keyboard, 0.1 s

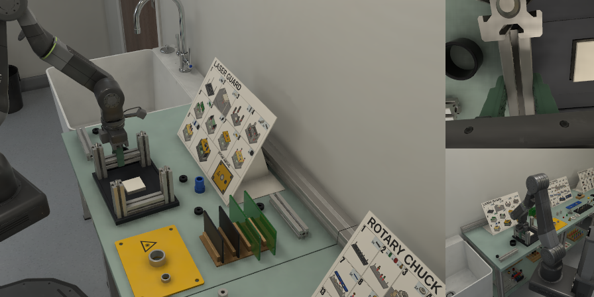R -331 985 1374, 0 100 0, 44 0 -90, 30. Base. Camera 1923, -1 57 82, 100 1 0

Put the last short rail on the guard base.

> f6 x30
